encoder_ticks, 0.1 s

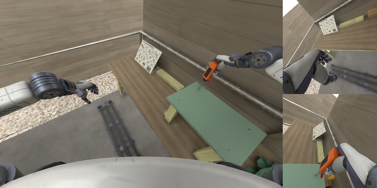R joints 69 80 -64 100 82 -48 19, 586 -414 479, 16 17 -97, 98 8 18, 37, tips 9 11 127, 20 63 127, -3 64 134, -10 41 57, -22 41 52. L joints 62 82 -67 135 59 -61 44, 440 273 416, 0 0 -100, -96 27 0, 54, tips 15 -13 125, 21 -81 126, 4 -82 125, -13 -81 122, -27 -84 109. Torso joints 899. Base. Head 0 52. Camera 126 -1 844, 62 0 -79, 0 -100 0
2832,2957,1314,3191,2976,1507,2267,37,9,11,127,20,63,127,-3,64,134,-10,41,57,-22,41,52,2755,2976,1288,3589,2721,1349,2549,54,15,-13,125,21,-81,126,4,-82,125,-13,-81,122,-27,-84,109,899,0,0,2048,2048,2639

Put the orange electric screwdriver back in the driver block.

2847,2954,1326,3193,2977,1479,2274,23,12,38,126,20,48,122,1,48,129,-11,41,58,-21,41,52,2754,2976,1287,3588,2719,1351,2549,54,16,-12,125,22,-81,126,4,-82,125,-13,-81,122,-27,-84,109,900,0,0,2048,2046,2639
